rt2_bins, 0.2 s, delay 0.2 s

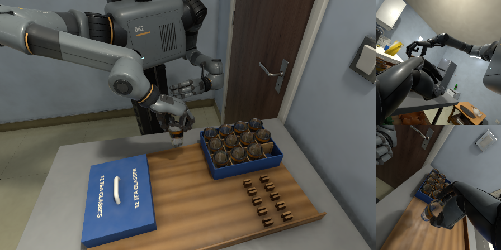R 483 -137 183, 0 0 -100, 43 90 0, 42, tips 16 18 124, 26 77 125, 6 75 124, -13 40 59. L 245 -11 148, -42 -89 -15, -76 44 -47, 15, tips 17 -31 123, 25 -63 124, 6 -63 124, -14 -63 121. Camera 916 -343 627, -64 37 -68, 54 84 -5

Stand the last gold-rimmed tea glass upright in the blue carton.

0 150 160 129 128 127 106 183 128 128 128 128 128 128 128 128 128 128 128 128 128 128 128 128 128 128 214 128 128 128 128 128 128 128 128 128 128 128 128
